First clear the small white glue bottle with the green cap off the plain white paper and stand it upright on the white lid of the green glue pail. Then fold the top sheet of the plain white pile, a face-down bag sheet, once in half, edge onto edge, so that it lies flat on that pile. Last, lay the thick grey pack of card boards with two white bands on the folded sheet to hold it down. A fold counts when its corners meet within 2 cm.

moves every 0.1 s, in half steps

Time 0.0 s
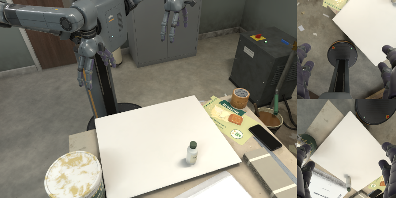C541 R437636455500600500547500588151t522413676i522587676m478587676r478413676e336578487 L525617509500600500453500412151t522588676i522412676m478412676r478588676e531569614

hold
Re499512492
Re498528479
Re496542471
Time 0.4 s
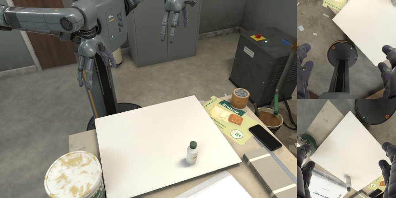C541 R437636455500600500547500588151t522413676i522587676m478587676r478413676e336581485 L525617509500600500453500412151t522588676i522412676m478412676r478588676e531569614

Re497544468
Re500542470
Re501542471
Re503542472
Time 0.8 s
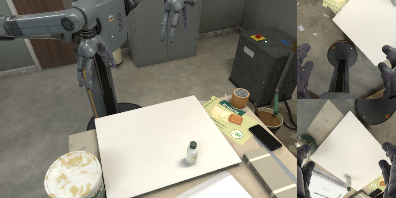C541 R437636455500600500547500588151t522413676i522587676m478587676r478413676e335591478 L525617509500600500453500412151t522588676i522412676m478412676r478588676e531569614

Re504540474
Re507538475
R502500499t500503500i500497500m500497500r500503500e509532476
R518510492t500512500i500489500m500489500r500511500e519524468
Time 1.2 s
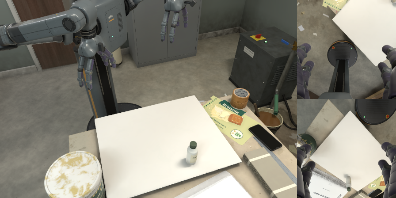C541 R438637454500600500547500588151t522415676i522585676m478585676r478415676e337599473 L525616509500600500453500412151t522588676i522412676m478412676r478588676e531569614

R539520483i500488500m500488500r500512500e534512457
R559532470t500510500i500489500m500489500r500511500e552512443
R577540460t500506500i500489500m500489500r500511500e565518433
R585546459t500505500i500490500m500490500r500510500e574534429
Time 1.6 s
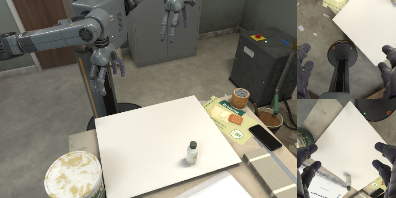C541 R449643448500600500547500588125t522427676i522572676m478572676r478428676e347603461 L525617509500600500453500412151t522588676i522412676m478412676r478588676e531569614

R587548458t500505500i500496500m500496500r500504500
R586546456t500507500i500497500m500497500r500503500
R585546459t500502501i500490501m500490501r500510501
R587546458t500498500i500499500m500499500r500501500
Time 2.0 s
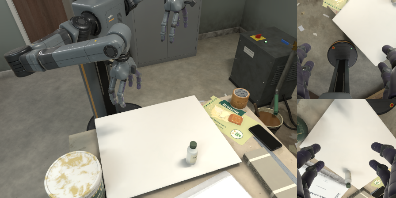C541 R470655438499600501547499588109t522433677i522562677m478562677r478438677e366613448 L525617509500600500453500412151t522588676i522412676m478412676r478588676e531569614

R586546456t500501500i500497500m500497500r500503500
R586546456t500515499i500483499m500483499r500517499
R586546456t500503500i500498500m500498500r500502500
R586546456t500499499i500506499m500506499r500494499
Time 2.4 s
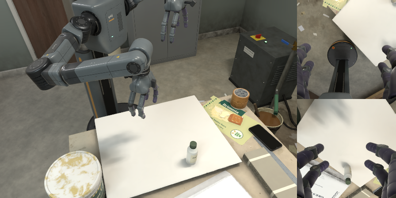C541 R489665428499600501547499588096t522440677i522555677m478555677r478445677e386625441 L525617509500600500453500412151t522588676i522412676m478412676r478588676e531569614

R586546456
R586544456
R586544456t500499500
R586546456r500499500
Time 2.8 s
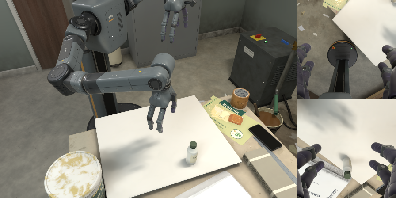C541 R508675419499600501547499588109t522436676i522564676m478564676r478436676e405633440 L525617509500600500453500412151t522588676i522412676m478412676r478588676e531569614

R586546456
R586546456
R585544455
R583542455
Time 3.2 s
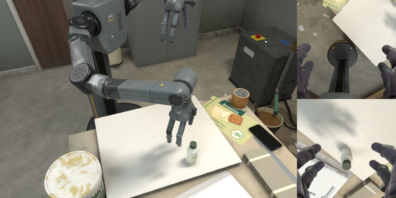C541 R527686409499600502547499588110t522435676i522564676m478564676r478436676e426635443 L525617509500600500453500412151t522588676i522412676m478412676r478588676e531569614

R578538460
R563532469
R544520476
R521508484
